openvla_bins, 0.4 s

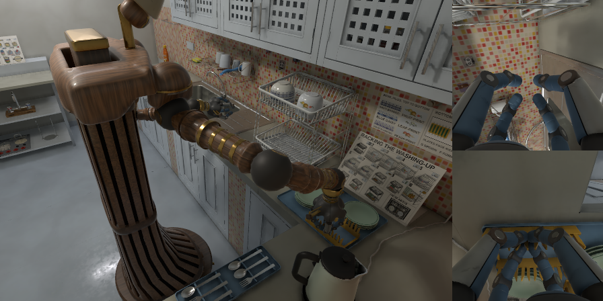R 428 333 1181, 11 81 58, 24 -59 77, 6, tips 0 -12 178, 12 -1 177, -2 14 178, -14 2 178. L 25 -280 1827, 80 -3 60, 14 98 -15, 36, tips 0 28 179, 27 0 178, 0 -27 178, -28 0 179. Base. Camera 980, 0 -84 -54

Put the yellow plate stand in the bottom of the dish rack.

122 100 105 128 128 128 0 127 130 127 126 128 127 130 126 126 130 126 127 128 128 128 128 128 128 47 128 128 128 128 128 128 128 128 128 128 128 128 128 128 128
